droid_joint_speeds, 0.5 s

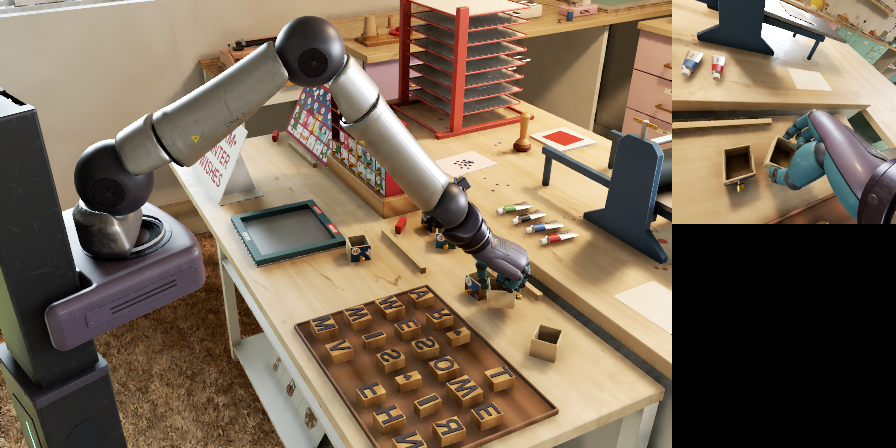R joints 37 60 4 82 51 -2 -30, 615 -338 58, 20 16 -97, 62 -79 0, 28, tips 15 16 124, 15 74 125, 6 45 63, -10 41 56, -22 41 51. Torso joints 750. Base. Camera -316 -928 788, 58 65 -49, 74 -67 -3

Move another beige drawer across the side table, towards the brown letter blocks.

[-0.35, -0.29, -0.16, 0.52, 0.53, -0.42, 0.19, 0.87, 0.000, 0.000, 0.000, 0.000, 0.000, 0.000, 0.000, 0.000, 0.000, -0.001, 0.003, -0.002, 0.000, 0.000, 0.000, 0.002, 0.000, 0.000, 0.000]
